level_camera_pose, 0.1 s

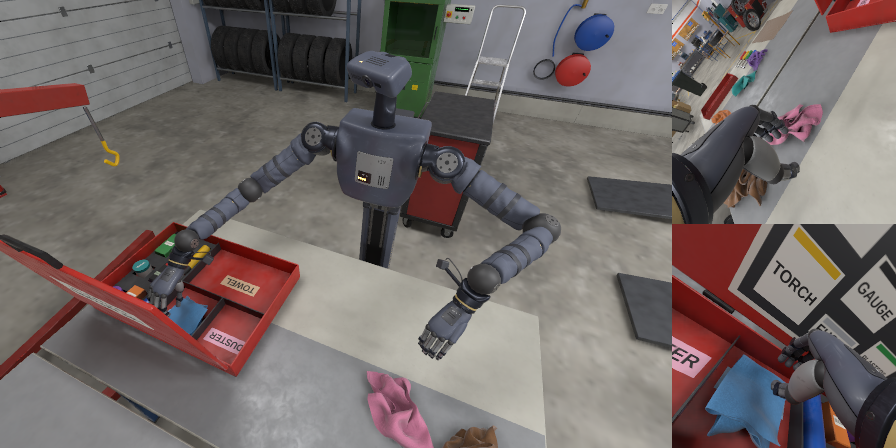R -521 884 568, -10 96 -24, -38 -27 -89, 30, tips 15 24 124, 21 70 125, 4 69 125, -13 70 122, -28 72 109. L 269 800 420, -1 100 0, 79 1 61, 50, tips 15 -15 125, 21 -79 126, 4 -79 126, -13 -80 122, -28 -82 110. Base. Camera 982, 1 67 74, 100 -1 0
R370721392490596476462473411030t500500500i500500500m500500500r500500500l500500500 L567700355499600500579501561050t500500500i500500500m500500500r500500500l500500500 B500500500

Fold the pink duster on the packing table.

R369719394488595472463470412034t500498500i500502500m500503500r500502500l500502500 L567700355499600499579501561050m500501500
